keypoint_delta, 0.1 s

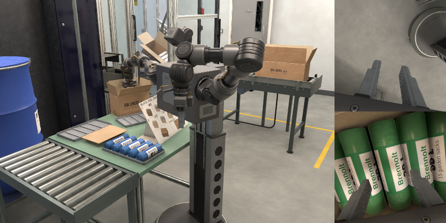R -332 662 2415, -6 99 9, 84 0 54, 62. L 50 436 1125, 0 100 0, 17 0 99, 30. Base. Camera 826, -1 32 95, 100 2 0

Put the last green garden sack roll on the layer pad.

R498494503499500499499501499 L500500500 B500500500
